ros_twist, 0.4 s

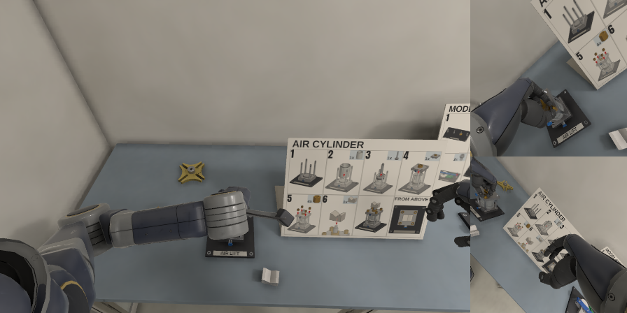R 403 -293 290, 0 0 -100, 87 50 0, 34, tips 15 22 125, 23 71 125, 6 71 125, -10 41 66, -21 39 60. L 414 87 128, 0 0 -100, -99 -14 0, 0, tips 15 -35 124, 16 -56 125, 6 -44 70, -10 -40 62, -21 -40 55. Base. Head 15 45. Camera 112 20 667, 68 18 -71, 26 -97 0

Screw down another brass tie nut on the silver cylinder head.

right_twist: {linear: {x: 0.000, y: 0.000, z: 0.000}, angular: {x: 0.00, y: 0.00, z: 0.00}}
right_gripper: {position: 0.034}
right_thumb: {thumb_x: 0.000, thumb_y: 0.000, thumb_z: 0.000}
right_index: {index_x: 0.000, index_y: 0.000, index_z: 0.000}
right_middle: {middle_x: 0.000, middle_y: 0.000, middle_z: 0.000}
right_ring: {ring_x: 0.000, ring_y: 0.000, ring_z: 0.000}
right_little: {little_x: 0.000, little_y: 0.000, little_z: 0.000}
left_twist: {linear: {x: 0.001, y: 0.000, z: 0.000}, angular: {x: 0.00, y: 0.00, z: -0.20}}
left_gripper: {position: 0.000}
left_thumb: {thumb_x: 0.000, thumb_y: 0.000, thumb_z: 0.000}
left_index: {index_x: 0.000, index_y: 0.000, index_z: 0.000}
left_middle: {middle_x: 0.000, middle_y: 0.000, middle_z: -0.008}
left_ring: {ring_x: 0.000, ring_y: -0.001, ring_z: -0.010}
left_little: {little_x: -0.001, little_y: 0.001, little_z: -0.003}
cmd_vel: {linear: {x: 0.000, y: 0.000}, angular: {z: 0.000}}
head: {pan: 0.00, tilt: 0.00}
